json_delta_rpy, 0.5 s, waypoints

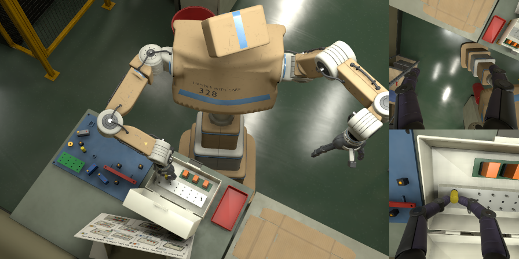R 345 -226 93, 0 -1 -100, 37 93 -1, 12, tips 0 -14 146, 0 14 146. L 378 374 517, 0 0 -100, 0 -100 0, 126, tips 0 75 146, 0 -74 147. Base. Camera 882 -37 1718, -43 -5 -90, -8 100 -1

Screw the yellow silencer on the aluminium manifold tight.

{"right": {"position": {"x": -0.4, "y": 2.1, "z": -0.3}, "rotation": {"roll": 0.2, "pitch": -0.1, "yaw": 29.2}, "grip": 0.21, "thumb": {"thumb_x": 0.0, "thumb_y": -7.3, "thumb_z": 0.0}, "index": {"index_x": 0.0, "index_y": 6.6, "index_z": -0.1}}, "left": {"position": {"x": -0.1, "y": 0.8, "z": -0.4}}}
